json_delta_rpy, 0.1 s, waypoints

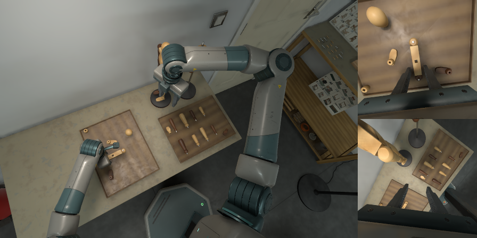R 497 -432 331, -2 0 -100, -99 12 2, 62. L 630 -89 20, 0 0 -100, -88 48 0, 44. Base. Camera 352 -104 1028, 7 -37 -93, -84 -53 14

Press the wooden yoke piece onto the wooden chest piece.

{"right": {"rotation": {"roll": 0.1, "pitch": 0.0, "yaw": 0.0}}, "left": {"position": {"x": -0.2, "y": 0.1, "z": -0.4}, "rotation": {"roll": -0.3, "pitch": 0.1, "yaw": 0.0}, "grip": 0.00}, "base": {"forward": -0.4, "left": -0.6, "turn_left": 0.0}}
